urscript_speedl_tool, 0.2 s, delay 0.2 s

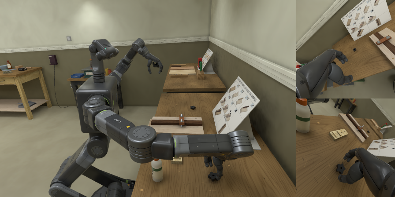R 224 555 574, 0 100 0, -19 0 98, 56, tips 15 11 125, 23 82 125, 6 82 125, -10 40 66, -22 39 59. L 27 305 1288, 0 100 0, -100 0 4, 49, tips 15 -15 125, 23 -79 125, 6 -79 125, -10 -40 66, -21 -39 60. Base. Camera 1466, -3 37 93, 100 7 0

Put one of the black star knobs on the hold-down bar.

speedl(in_tool([-0.002, -0.003, -0.003, 0.00, 0.01, 0.04]), a=5) # right
rq_move(107) # right
set_thumb([0.000, 0.000, 0.000]) # right
set_index([0.000, 0.000, 0.000]) # right
set_middle([0.000, 0.000, 0.000]) # right
set_ring([0.000, 0.000, 0.000]) # right
set_little([0.000, 0.000, 0.000]) # right
speedl(in_tool([0.000, 0.000, 0.000, 0.00, 0.00, 0.00]), a=5) # left
rq_move(125) # left
set_thumb([0.000, 0.000, 0.000]) # left
set_index([0.000, 0.000, 0.000]) # left
set_middle([0.000, 0.000, 0.000]) # left
set_ring([0.000, 0.000, 0.000]) # left
set_little([0.000, 0.000, 0.000]) # left
set_base([0.000, 0.000, 0.00])
